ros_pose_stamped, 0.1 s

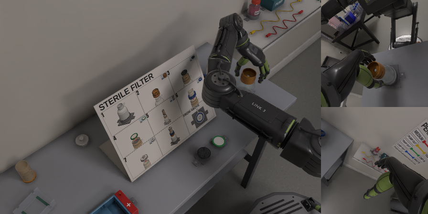R 520 -245 1111, 0 1 -100, 97 25 0, 96, tips 15 -12 123, 21 106 124, 4 106 125, -13 107 122, -28 104 102. L 478 119 928, 0 0 -100, 70 72 0, 71, tips 17 -4 124, 21 -90 126, 4 -89 125, -12 -89 122, -27 -89 109. Base. Camera -212 759 1792, 60 -24 -76, -38 -93 0
right_pose: {position: {x: 0.5201, y: -0.2455, z: 1.1113}, orientation: {x: -0.612, y: -0.791, z: -0.002, w: 0.003}}
right_gripper: {position: 0.0960}
right_thumb: {thumb_x: 0.0150, thumb_y: -0.0120, thumb_z: 0.1231}
right_index: {index_x: 0.0211, index_y: 0.1057, index_z: 0.1242}
right_middle: {middle_x: 0.0040, middle_y: 0.1062, middle_z: 0.1253}
right_ring: {ring_x: -0.0125, ring_y: 0.1067, ring_z: 0.1216}
right_little: {little_x: -0.0282, little_y: 0.1044, little_z: 0.1022}
left_pose: {position: {x: 0.4778, y: 0.1187, z: 0.9284}, orientation: {x: -0.376, y: -0.927, z: 0.002, w: 0.001}}
left_gripper: {position: 0.0709}
left_thumb: {thumb_x: 0.0166, thumb_y: -0.0036, thumb_z: 0.1242}
left_index: {index_x: 0.0209, index_y: -0.0897, index_z: 0.1256}
left_middle: {middle_x: 0.0038, middle_y: -0.0893, middle_z: 0.1253}
left_ring: {ring_x: -0.0121, ring_y: -0.0889, ring_z: 0.1218}
left_little: {little_x: -0.0271, little_y: -0.0892, little_z: 0.1092}
base: {forward: 0.0000, left: 0.0000, turn_left: 0.000}

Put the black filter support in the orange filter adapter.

right_pose: {position: {x: 0.5200, y: -0.2455, z: 1.1114}, orientation: {x: -0.612, y: -0.791, z: -0.002, w: 0.002}}
left_pose: {position: {x: 0.4775, y: 0.1199, z: 0.9444}, orientation: {x: -0.375, y: -0.927, z: 0.002, w: 0.001}}
left_gripper: {position: 0.0699}
left_thumb: {thumb_x: 0.0161, thumb_y: -0.0041, thumb_z: 0.1241}
left_index: {index_x: 0.0210, index_y: -0.0896, index_z: 0.1257}
left_middle: {middle_x: 0.0039, middle_y: -0.0893, middle_z: 0.1252}
left_ring: {ring_x: -0.0120, ring_y: -0.0893, ring_z: 0.1218}
left_little: {little_x: -0.0273, little_y: -0.0913, little_z: 0.1082}
base: {forward: -0.0001, left: 0.0000, turn_left: 0.000}
